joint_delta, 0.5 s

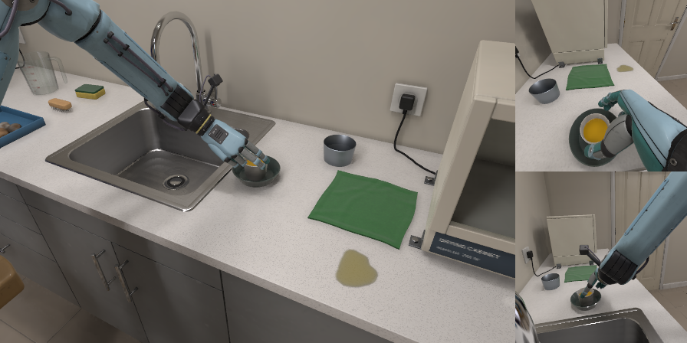R joints 7 34 -7 109 100 -41 2, 813 -340 75, 56 -27 -79, -43 -90 0, 79, tips 14 0 124, 24 93 126, 6 94 126, -10 41 65, -22 40 59. Torso joints 630. Camera 120 -733 600, 71 39 -59, 46 -89 -3

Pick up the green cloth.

R572517489414552502403511t501495500i499505500m500504500r500499501l501499501
